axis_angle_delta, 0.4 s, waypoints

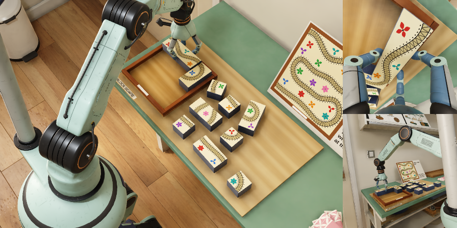R 542 217 62, -2 -6 -100, 100 0 -2, 62, tips 0 -49 147, 30 18 146, -28 17 146. Base. Camera -105 -651 1345, 28 45 -85, 78 -62 -7

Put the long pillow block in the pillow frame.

position: 0.0 0.0 -0.7; gripper: 4.7; thumb: 0.0 1.7 -0.3; index: 0.0 -0.9 -0.1; middle: 0.1 -1.0 -0.2
base: 0.0 0.0 0.0
